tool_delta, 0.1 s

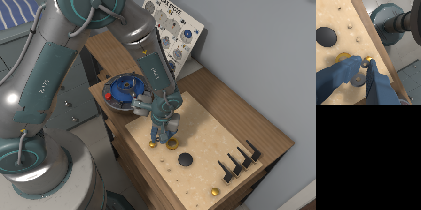R -12 787 470, -14 99 2, -97 -14 19, 16. Camera 893, 0 78 62, 100 1 0

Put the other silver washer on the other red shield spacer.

R469526493499501490499
